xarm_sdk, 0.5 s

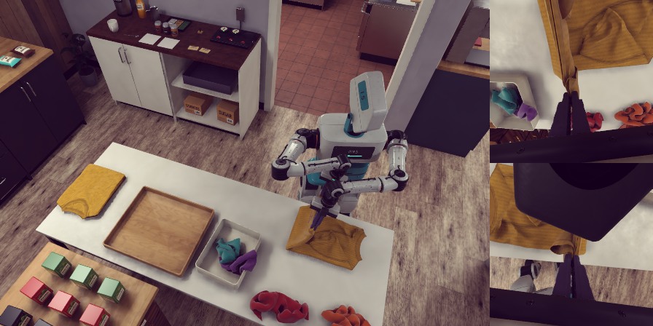R 274 -131 241, 4 -20 -98, -32 -93 18, 4. L 469 -200 241, 22 -25 -94, 32 93 -17, 4. Base. Camera 1298 -504 1721, -64 -2 -77, -3 100 -1
right.set_servo_cartesian([274.5, -131.5, 241.3, 169.8, -5.8, -18.2])
right.set_gripper_position(26)
left.set_servo_cartesian([469.2, -200.2, 241.1, -169.6, 16.5, 164.0])
left.set_gripper_position(27)
base.move(0.0, 0.0, 0.0)

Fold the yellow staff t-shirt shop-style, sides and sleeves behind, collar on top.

right.set_servo_cartesian([272.5, -135.4, 242.1, 169.8, -5.8, -19.0])
right.set_gripper_position(6)
left.set_servo_cartesian([465.5, -208.2, 241.2, -169.4, 17.0, 163.1])
left.set_gripper_position(9)
base.move(0.0, 0.0, 0.4)
